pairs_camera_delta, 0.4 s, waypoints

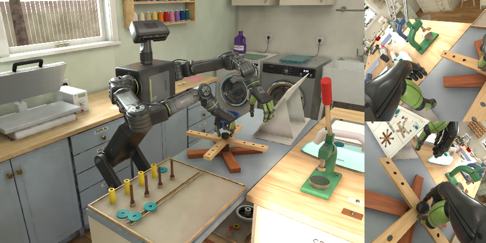R 190 55 1398, 1 93 36, 100 2 -9, 21, tips 15 22 125, 15 72 126, 6 44 70, -10 40 63, -21 40 57. L 349 -22 1437, 2 93 36, -57 -29 77, 65, tips 15 -7 125, 21 -86 125, 4 -86 126, -12 -87 122, -27 -89 109. Base. Camera 663, -2 -93 -36

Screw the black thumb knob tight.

R: position x=+0 y=+0 z=+0 grip=-12 thumb thumb_x=-20 thumb_y=+9 thumb_z=-1 index index_x=+19 index_y=-9 index_z=-1 middle middle_x=+0 middle_y=+0 middle_z=+0 ring ring_x=+0 ring_y=+0 ring_z=+0 little little_x=+0 little_y=+0 little_z=+0 | L: position x=+0 y=+0 z=+0 rotation rx=+0.1 ry=+0.0 rz=+0.0 grip=+1 thumb thumb_x=+0 thumb_y=+0 thumb_z=+0 index index_x=+0 index_y=+0 index_z=+0 middle middle_x=+0 middle_y=-1 middle_z=-1 ring ring_x=+0 ring_y=+0 ring_z=+0 little little_x=-1 little_y=+0 little_z=+0 | base forward=+0 left=+0 turn_left=+0.0
